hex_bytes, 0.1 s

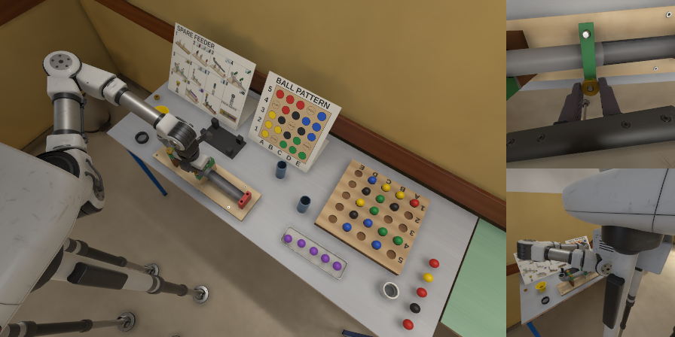R -212 887 445, 0 100 0, 89 0 -46, 25. Base. Camera 1770, -1 89 46, 100 1 0

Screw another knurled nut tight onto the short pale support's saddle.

7FE7FD8018037FDAA3FF3800800800
